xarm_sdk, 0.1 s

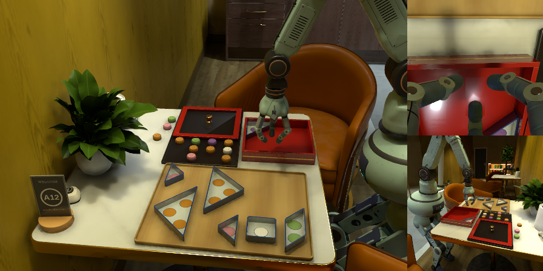R 334 52 838, 0 -1 -100, 93 -37 1, 32, tips 0 -24 147, 21 12 146, -21 12 146. Base. Camera 184 1243 1538, 26 -82 -50, -96 -29 -2
arm.set_servo_cartesian([334.2, 51.7, 837.9, 179.7, 0.3, 68.3])
arm.set_gripper_position(194)
arm.move_thumb(0.0, -24.3, 146.6)
arm.move_index(20.9, 12.3, 146.5)
arm.move_middle(-20.8, 12.3, 146.5)
base.move(0.0, 0.0, 0.0)

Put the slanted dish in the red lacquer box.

arm.set_servo_cartesian([312.8, 95.9, 837.9, 180.1, -0.1, 72.3])
arm.set_gripper_position(197)
arm.move_thumb(0.0, -24.4, 146.6)
arm.move_index(20.7, 12.3, 146.5)
arm.move_middle(-20.6, 12.3, 146.5)
base.move(-0.2, 0.0, 0.0)
